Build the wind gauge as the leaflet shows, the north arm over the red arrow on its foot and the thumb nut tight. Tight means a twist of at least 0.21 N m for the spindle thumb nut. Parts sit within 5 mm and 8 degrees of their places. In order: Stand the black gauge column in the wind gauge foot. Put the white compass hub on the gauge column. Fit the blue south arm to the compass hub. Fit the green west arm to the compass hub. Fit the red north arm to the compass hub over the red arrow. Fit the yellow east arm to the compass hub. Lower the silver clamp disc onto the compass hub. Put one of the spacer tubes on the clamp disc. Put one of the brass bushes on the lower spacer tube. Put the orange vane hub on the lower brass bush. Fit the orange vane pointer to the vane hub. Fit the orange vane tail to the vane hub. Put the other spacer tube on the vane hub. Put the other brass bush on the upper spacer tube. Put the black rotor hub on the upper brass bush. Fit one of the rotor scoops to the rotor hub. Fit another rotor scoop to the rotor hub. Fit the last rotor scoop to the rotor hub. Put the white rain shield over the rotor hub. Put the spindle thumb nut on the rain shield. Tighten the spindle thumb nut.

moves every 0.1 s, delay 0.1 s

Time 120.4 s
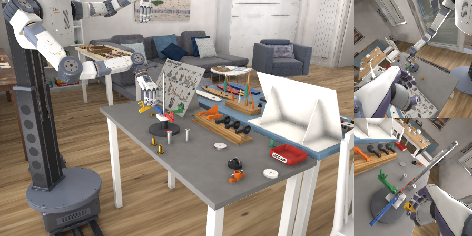C522 R470616596502600500565498424010t516534624i521560625m504557625r487554622l472556610e382570568 L447523724486599498483500599028t515475624i521431625m504431625r487431622l472429609e385507779

R472521515503472499500
R472521515503472500500
R473519514503472500500r500501500e477501473
R475521513503474500500e481499475
R477523511502478500500e484499481
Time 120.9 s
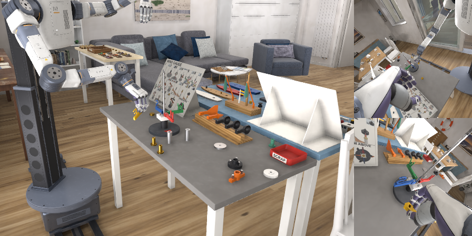C522 R455626604502600505594500466010t516534624i521560625m504557625r487554622l472556610e368575555 L447523724486599498483500599028t515475624i521431625m504431625r487431622l472429609e385507779

R486522507501486500500r501498499
R494518503501493500500
R499511500
R500504500
hold
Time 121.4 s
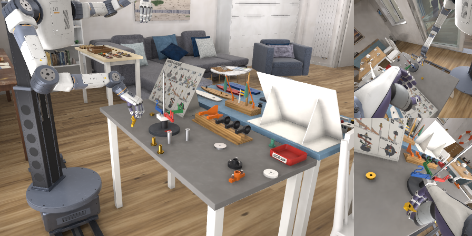C522 R449636607501600507599500488010t516534624i521560625m504557625r488553621l472555610e363575550 L447523724486599498483500599028t515475624i521431625m504431625r487431622l472429609e385507778

hold
hold
R500508500
R500516500
R500518500
R501514500t501513496r500501500
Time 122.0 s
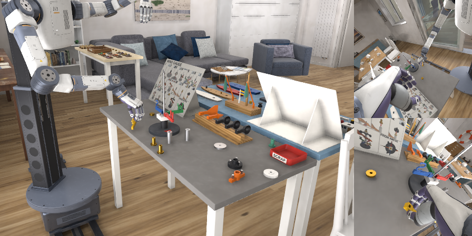C522 R449640607501600507599500487010t516534624i521560625m504557625r488553621l472555610e363576551 L447523724486599498483500599028t515475624i521431625m504431625r487431622l472429609e385507778

R500512500
R499512500
R499513499r500503502
R499512499
R499509499r499505503
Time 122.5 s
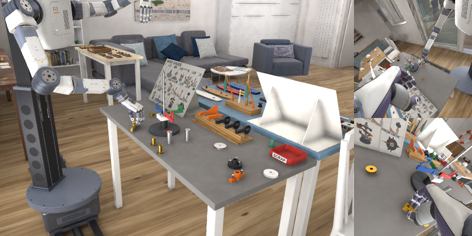C522 R449645607501600507599500487009t516534624i521560625m504556624r488553620l472556610e363577554 L447523724486599498483500599028t515475624i521431625m504431625r487431622l472429609e385507778

Rt499514496i499491497r500499500
hold
hold
R500505499t500511497i500494498m500498500
Rt500504499i500498500m500499500r500501500
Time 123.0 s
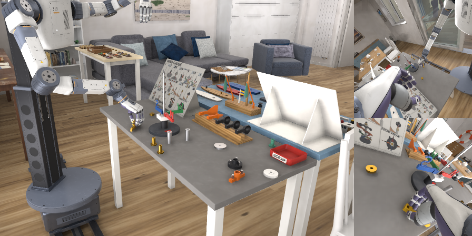C522 R449646607501600507599500487010t515532625i521559625m504555624r488554621l472556610e362578554 L447523724487599498483500599028t515475624i521431625m504431625r487431622l472429609e385507779

Rt501500500i500502500m500502500r500502500l500501500
Rt500498500i500504500m500504500r500504500l500504500
Rt500496500i500506500m500506500r500506500l500506500
Rt500489499i500512500m500513501r500512500l500513500
Rt499492499i500508500l500514500
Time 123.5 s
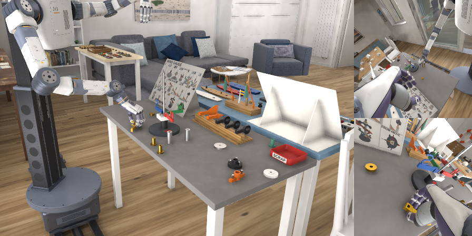C522 R449647607501600507599500487019t516529625i521564625m504561624r488559621l472560610e362578554 L447523724486599498483500599028t515475624i521431625m504431625r487431622l472429609e385507778

Rm500508501r500510500l500511500
hold
hold
R500498500
R500492500
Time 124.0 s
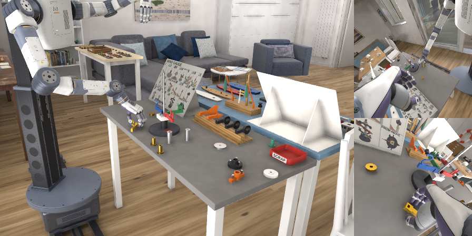C522 R449647607501600507599500487034t515522624i521571625m504571625r488571621l472573610e362578554 L447523724486599498483500599028t515475624i521431625m504431625r487431622l472429609e385507778

R501484500
R501478500e504494492
R500477500e504493491
R499481500
R500487500
